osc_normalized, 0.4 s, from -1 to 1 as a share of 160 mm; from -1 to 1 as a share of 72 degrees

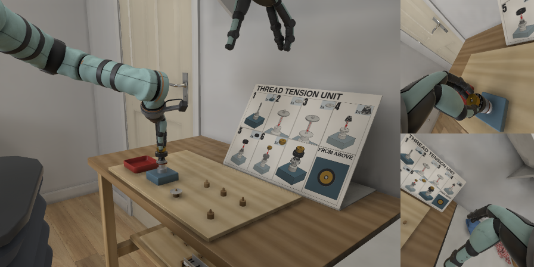R 510 37 382, 0 0 -100, 100 0 0, 81, tips 13 -10 103, 18 89 104, 3 89 105. L 428 414 116, 1 -2 -100, -26 -96 2, 21, tips 12 -23 104, 20 -57 106, 5 -57 105. Base. Camera 234 -438 367, 33 91 -24, 94 -35 -1

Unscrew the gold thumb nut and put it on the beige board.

[-0.002, 0.001, 0.001, 0.000, 0.000, 0.000, -1.00, 0.000, 0.000, 0.000, 0.000, 0.000, 0.000, 0.000, 0.000, 0.000, -0.002, 0.003, -0.003, -0.004, 0.007, -0.611, 0.14, 0.000, 0.046, 0.002, 0.000, -0.033, 0.000, -0.001, -0.037, 0.001, 0.000, 0.000, 0.000]
